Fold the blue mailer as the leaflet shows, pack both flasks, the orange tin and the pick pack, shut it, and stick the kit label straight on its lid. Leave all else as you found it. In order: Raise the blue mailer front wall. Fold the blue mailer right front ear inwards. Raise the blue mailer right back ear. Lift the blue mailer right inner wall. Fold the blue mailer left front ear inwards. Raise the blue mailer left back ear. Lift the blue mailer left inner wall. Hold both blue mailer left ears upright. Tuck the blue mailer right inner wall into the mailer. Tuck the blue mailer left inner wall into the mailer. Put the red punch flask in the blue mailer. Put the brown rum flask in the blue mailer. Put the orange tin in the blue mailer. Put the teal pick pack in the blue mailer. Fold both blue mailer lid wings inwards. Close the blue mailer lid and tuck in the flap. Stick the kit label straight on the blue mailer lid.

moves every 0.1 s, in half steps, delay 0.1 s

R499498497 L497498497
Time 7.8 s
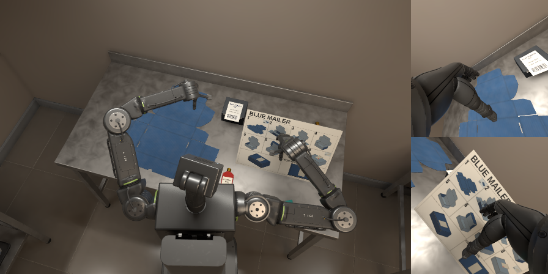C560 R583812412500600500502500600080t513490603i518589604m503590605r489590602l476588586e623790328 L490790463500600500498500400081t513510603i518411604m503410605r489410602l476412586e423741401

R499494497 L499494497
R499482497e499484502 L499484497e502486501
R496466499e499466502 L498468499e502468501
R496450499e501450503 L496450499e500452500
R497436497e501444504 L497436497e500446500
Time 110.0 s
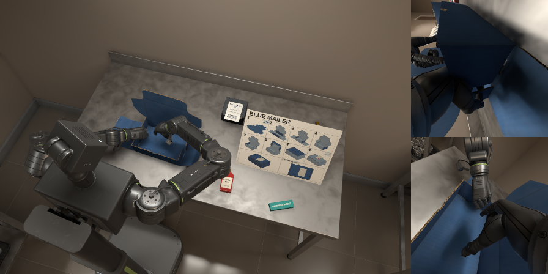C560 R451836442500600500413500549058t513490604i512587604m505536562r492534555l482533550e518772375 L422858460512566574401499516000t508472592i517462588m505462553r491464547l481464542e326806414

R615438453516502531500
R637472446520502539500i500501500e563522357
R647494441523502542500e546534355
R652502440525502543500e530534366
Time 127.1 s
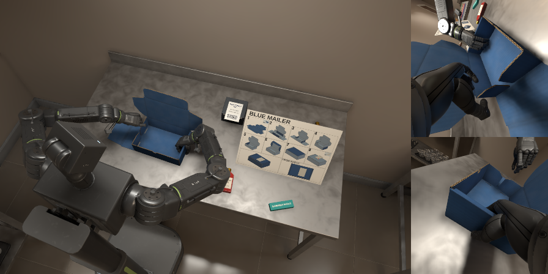C560 R475861432493598480406500534018t512525605i517553605m503558605r490552602l476554592e513792368 L415840461512593536402505518027t512489591i514435591m505464561r491466553l482467548e320780428

L426490528457500482500r500500501l500500501
L426490528457500482500r500500501l500500501
L426492526457502482500
L426494526457502482500r500501501
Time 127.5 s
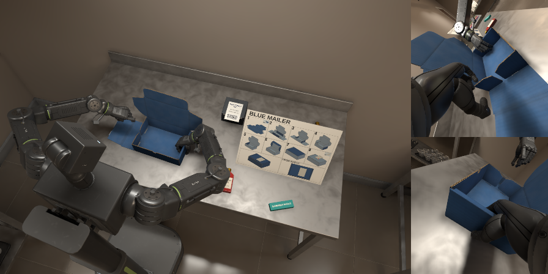C560 R475861432493598480406500534018t512525605i517553605m503558605r490552602l476554592e513792368 L402838465521597512403520515025t513487590i514435591m505464562r491466555l482467549e314779424

L427500525460502481500
L432524522463502480500
L440552519465500479500
L455586511474500478500
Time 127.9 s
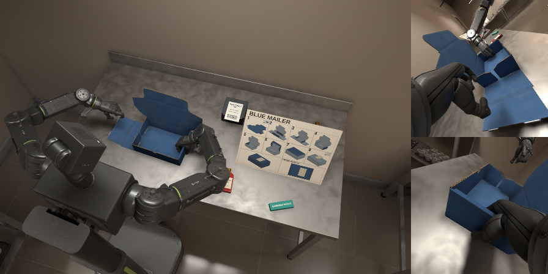C560 R475861432493598480406500534018t512525605i517553605m503558605r490552602l476554592e513792368 L390839468533594489406534510025t513487590i514435591m505464562r491466556l482467549e314783422

L473604505483500481500e549562501
L492592499495500492500
L508566496501500503500
L522540491503500510500
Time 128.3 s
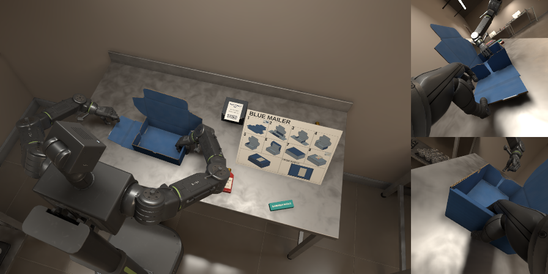C560 R475861432493598480406500534018t512525605i517553605m503558605r490552602l476554592e513792368 L385854469542588480411544506025t513487590i514435591m505464562r491466556l482467549e321792423

L530522488504500512500
L542502485506500517500
L550482484508500518500
L555460484505500515500t501498500
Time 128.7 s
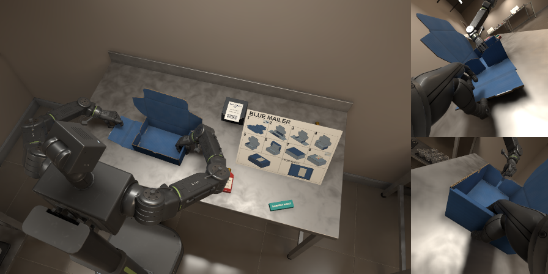C560 R475861432493598480406500534018t512525605i517553605m504558604r490552602l476554592e513792368 L389858467535592483407537507028t512490591i514435591m505464562r491466556l482467549e321791423

L555446484
Rr500501501 L556438482t502493499
L557436483t502492498e494474511
L559434483e498474512
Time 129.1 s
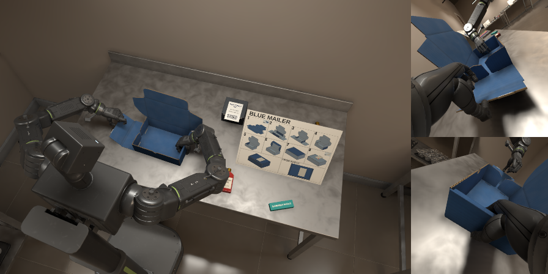C560 R475861432492598480406500534018t512524605i517553605m503558605r490553602l476554592e513792368 L396848465530594485405531508028t514489591i514435591m505464562r491466556l482467549e319786424

L559432483t501495499e502474513
L565436479e507478515
L572442477t499501501
L579452476t498503501
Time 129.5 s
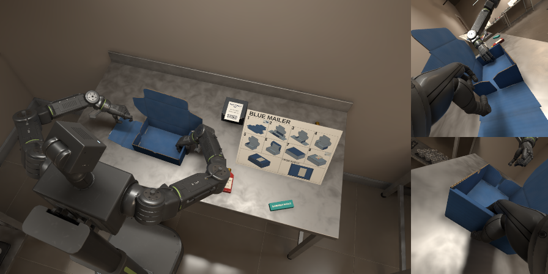C560 R475861432493598481406500534018t512525605i517553605m503558605r490553602l476554592e513792368 L406837462530594485406532508022t515484590i514435591m505464562r491466556l482467549e320781427

L582464473
L585476471
L584488469
L579498471e545504523
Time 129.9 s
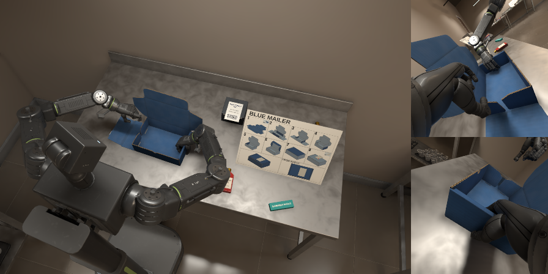C560 R475861432493598481406500534018t512524605i517553605m503558605r490553602l476554592e513792368 L420831457530594485406532508025t513486591i514435591m505464562r491466556l482467549e325781431

L572510473e544508518
L559522479e541512515
L546530485e533516508
L517512495
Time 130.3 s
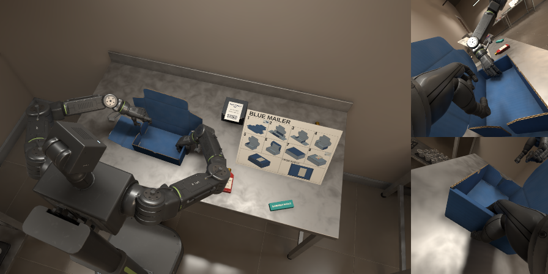C560 R475861432493598481406500534018t512524605i517553605m503558605r490553602l476554592e513792368 L431832453530594484406532508025t513487591i514435591m505464562r491466556l482467549e332783434

L489490507
L457476518
L440476525
L428486529
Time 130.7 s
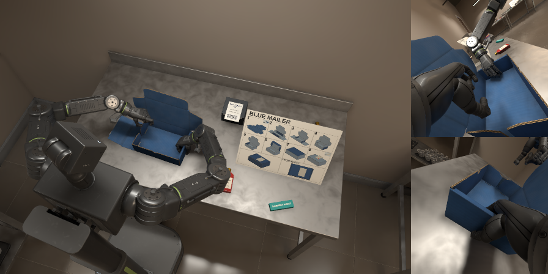C560 R475861432493598481406500534018t512524605i517553605m503558605r490553602l476554592e513792368 L429831454531594485406532508025t513487591i514435591m505464562r491466556l482467549e329782432

L423496529
L425502530
L430500528e464488483
L442486524e472482490
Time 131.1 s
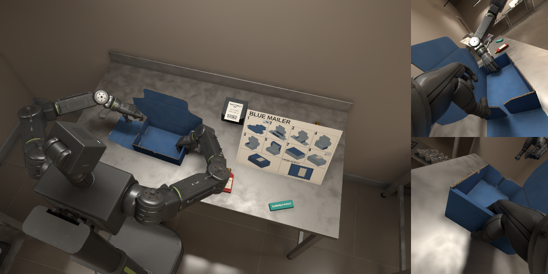C560 R475861432493598481406500534018t512524605i517553605m503558605r490553602l476554592e513792368 L415830459531594485406532508025t513487591i514435591m505464562r491466556l482467549e321780429

L452474521500502500500
L453476517501502492500
L448488515502502484500
L427502514502500471500
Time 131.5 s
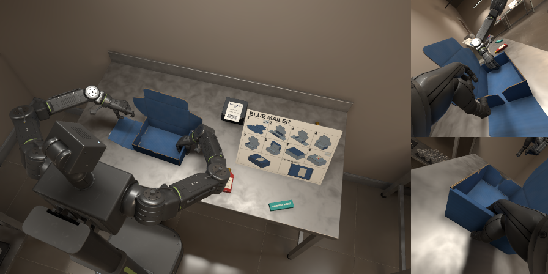C560 R475861432492598481406500534018t512524605i517553605m503558605r490553602l476554592e513792368 L406826462533593485407535509025t513487591i514435591m505464562r491466556l482467549e316778426

L409510516503500463500
L394524521505498463500
L393536525504494472500e469528457
L406544523502492484500e481530463
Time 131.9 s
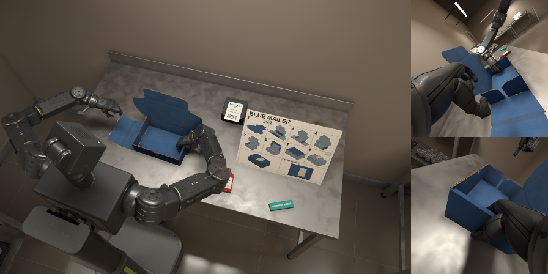C560 R475861432493598481406500534018t512524605i517553605m503558605r490553602l476554592e513792368 L391828465551585487415552510025t513487591i514435591m505464562r491466556l482467549e308781418

L430544517501490492500e489530472
L460532511e495520483
L483518505
hold
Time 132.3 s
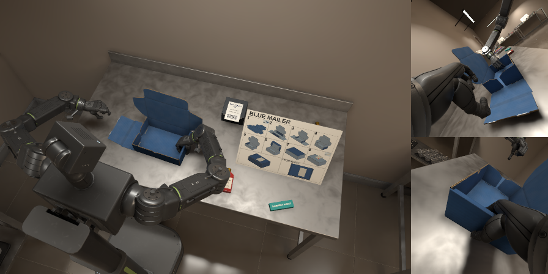C560 R475861432493598481406500534018t512524605i517553605m503558605r490553602l476554592e513792368 L379834467557582491418557506025t513487591i514435591m505464562r491466556l482467549e307785414

L502502501499500502500
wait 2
Lt500501501i500499502m500500501
Lt501504506i500494508m499499510r500501504l500501501
Lt501512512i501485513m498488529r500499521l502503511
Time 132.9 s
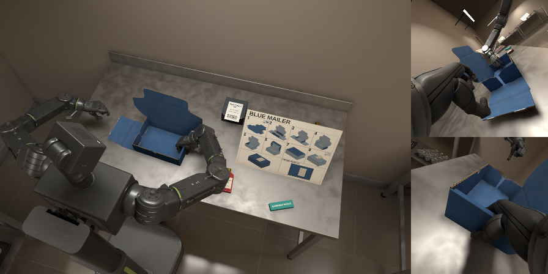C560 R475861432493598481406500534018t512524605i517553605m503558605r490553602l476554592e513792368 L378834467556582491418557506026t513487591i513434593m505464563r491467556l482467549e307785414

Lt501519511i503482510m498469538r498478542l500493532
Lt501519506i504487504m499452530r497448540l496465539
Lt500512501m500465513r497449522l493444522
Lt498505499i502496499m500479501r501471505l495457505
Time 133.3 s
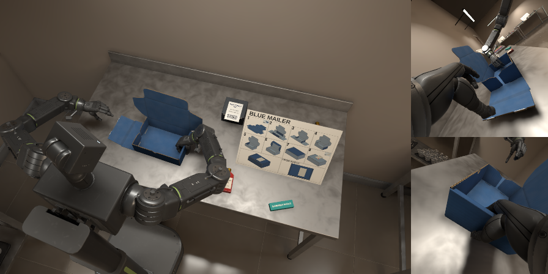C560 R475861432493598481406500534018t512524605i517553605m503558605r490553602l476554592e513792368 L378834467556582491418557506076t514508604i517414605m503426606r489433603l480447590e307785414

Lm500490499r501487498l499481496
Lr501493499l500493496
hold
hold
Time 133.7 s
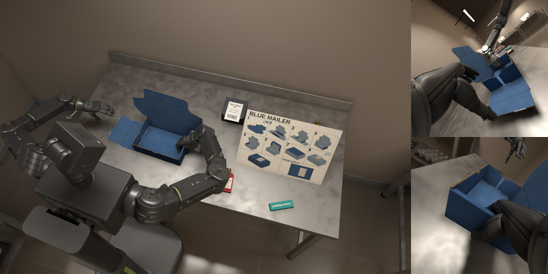C560 R475861432493598481406500534018t512524605i517553605m503558605r490553602l476554592e513792368 L378834467556582491418557506081t512511603i518411604m503411605r490410602l477415587e307785414

hold
L506516500t500493501i500506501m500503500r500503500l499503502
L509532499502500501500t500490501i500510501m500506500r500505500l499504502e514528497
L511554498504500499500t500492501i500508501
L511566498504502499500m500506500r500504500
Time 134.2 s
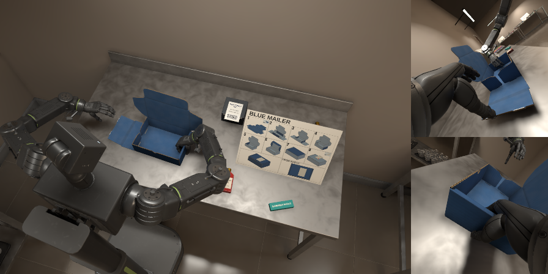C560 R475861432493598481406500534018t512524605i517553605m503558605r490553602l476554592e513792368 L379837467556582491418557506077t512505604i518417605m503414605r490413603l476418589e308787414

L521570495504502499500r500506500
L531566490504506499500m500503500
L550542484504508499500
L564516481502512501500
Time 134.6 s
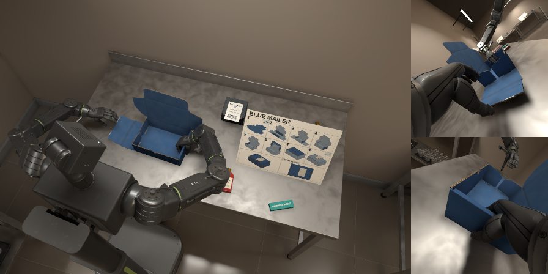C560 R475861432493598481406500534018t512524605i517553605m503558605r490553602l476554592e513792368 L382849466557582492419557510069t512501604i518420605m503420605r490420602l476419589e315796414

L573490480502514501500
L576476479499514502500
L573466480500514500500e517494519
L571460481500514500500
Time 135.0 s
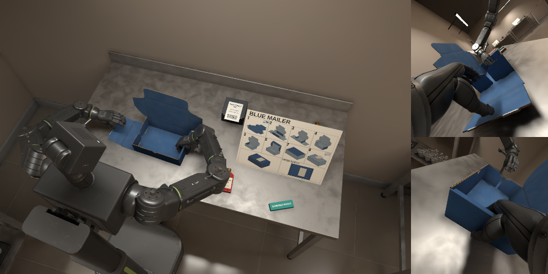C560 R475861432493598481406500534018t512524605i517553605m503558605r490553602l476554592e513792368 L394848463556582488419557516068t512501604i518420605m503420605r490420602l476419589e319797417

L569462480500514500500
L571468479500516500500
L576480479500516500500
L578494478500514500500
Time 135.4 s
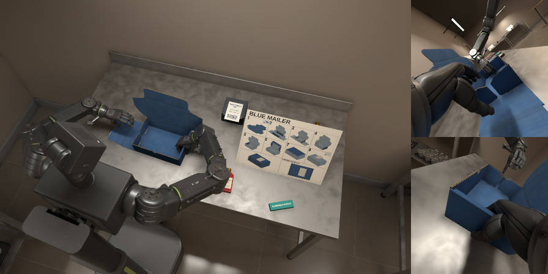C560 R475861432493598481406500534018t512524605i517553605m503558605r490553602l476554592e513792368 L406842459554582484421557524068t512501604i518420605m503420605r490420602l476419589e323797420

L577512477500510500500
L570526479500506500500
L556534480e538520506
L543532486
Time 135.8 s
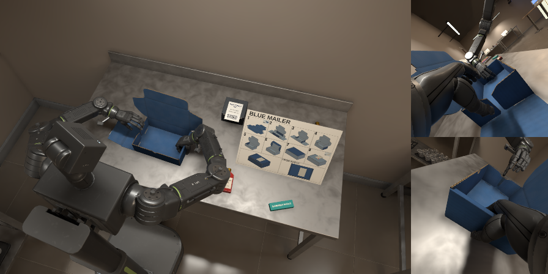C560 R475861432493598481406500534018t512524605i517553605m503558605r490553602l476554592e513792368 L418844455553582480423557528068t512501604i518420605m503420605r490420602l476419589e331801422

L527522491
hold
hold
hold
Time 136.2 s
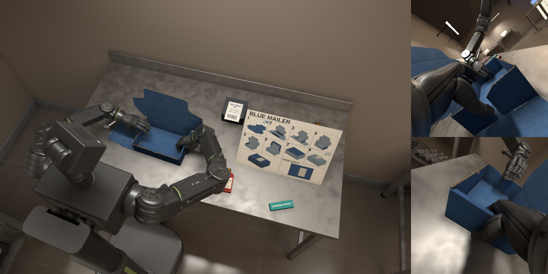C560 R475861432493598481406500534018t512524605i517553605m503558605r490553602l476554592e513792368 L422847453553582480423557528068t512501604i518420605m503420605r490420602l476419589e333802422

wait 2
L503502503
hold
L505502504
L503502503
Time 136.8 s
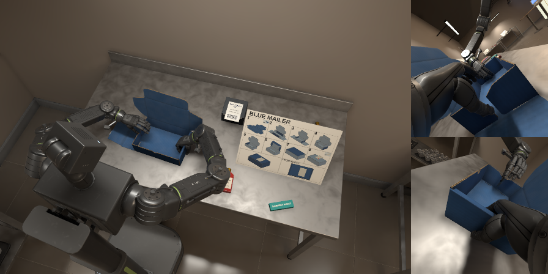C560 R475861432493598481406500534018t512524605i517553605m503558605r490553602l476554592e513792368 L422847454553582480423557528068t512501604i518420605m503420605r490420602l476419589e334802422

hold
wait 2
L510506497501500509500t500494500i500506500m500505500r500504500l501512502
L517512495502502518500
L517520494501504526500t500494500i500506500m500505500r500504500l500509501
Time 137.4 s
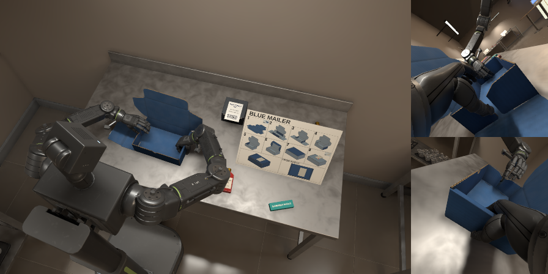C560 R475861432493598481406500534018t512524605i517553605m503558605r490553602l476554592e513792368 L423848454551583480422555529062t512498604i518424605m503423605r490422602l477426591e334801423

L511524493499506532500t500494500i500506500m500505500r500504500l500507501
L507526494497508533500t500495500i500506500m500505500r500504500l500507500
L504526495497508533500t500495500i500505500m500505500r500504500
L504530495492508533500t500495500i500505500m500505500r500505500l500505500
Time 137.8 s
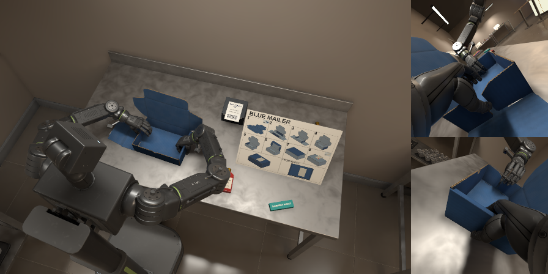C560 R475861432493598481406500534018t512524605i517553605m503558605r490553602l476554592e513792368 L424852452535591478414541531049t512492604i518431605m503429605r490427602l477436592e338799427

L501530496490508535500t500495500i500505500m500505500r500505500l500506500
L499526497491506531500t500496500i500505500m500505500r500505500
L498518499496504524500t500496500i500505500m500505500r500505500l500505500
L498514499499502519500t500496500i500505500m500505500r500505500l500505500
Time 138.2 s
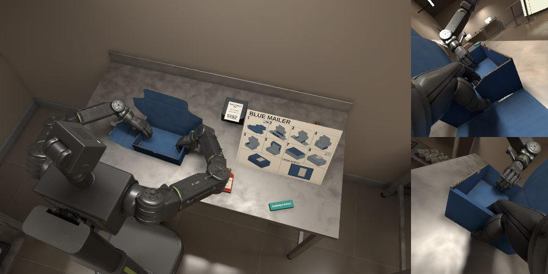C560 R475861432492598481406500534018t512524605i517553605m503558605r490553602l476554592e513792368 L423857451517594472409526533038t512486604i518437605m503435605r490433602l477443591e344797430

L497510501500502517500t500496500i500505500m500505500r500505500l500505500
L497508501501502515500t500496500i500505500m500505500r500506500l500505500
L497506501501500515500t500496500i500505500m500505500r500506500l500505500e507484511
L497506501503500514500t500496500i500505500m500505500r500506500l500505500
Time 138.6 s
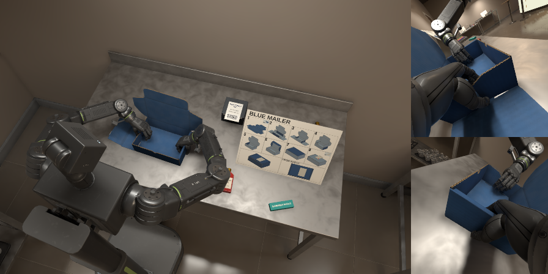C560 R475861432492598481406500534018t512524605i517553605m503558605r490553602l476554592e513792368 L422859451507596472408517534027t512482604i518444605m504442605r490440603l477449592e346796431

L497506503505500515500t500496500i500505500m500505500r500506500l500505500
L497504503505500515500t500496500i500505500m500505500r500506500l500505500
L497504501505500515500t500495500i500505500m500505500r500506500
L497504501505500515500t500495500i500505500m500505500r500506500
